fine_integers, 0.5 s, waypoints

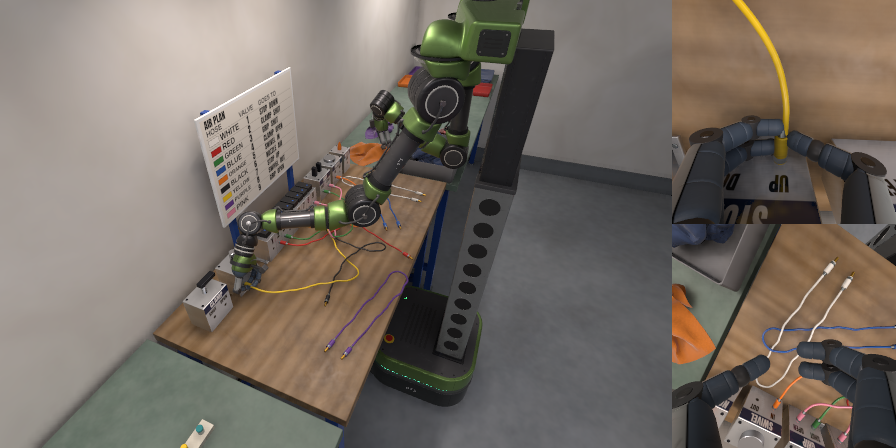R 358 -277 202, -15 -10 -98, -58 82 0, 26, tips 0 -22 129, 12 21 130, -12 21 130. L 537 538 35, -1 0 -100, 5 100 0, 4, tips 0 10 128, 12 -8 130, -12 -14 130. Base. Camera -93 1185 969, 34 -71 -62, -91 -41 -3
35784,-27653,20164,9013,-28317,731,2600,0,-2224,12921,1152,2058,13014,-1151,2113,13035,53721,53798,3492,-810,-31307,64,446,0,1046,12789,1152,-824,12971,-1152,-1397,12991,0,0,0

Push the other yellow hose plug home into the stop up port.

36007,-27608,20100,9010,-28307,727,2603,0,-2266,12899,1151,2051,13022,-1151,2104,13025,54057,53819,3700,-852,-31429,18,0,0,-289,11882,1152,239,12344,-1151,-298,12429,61,4,-23
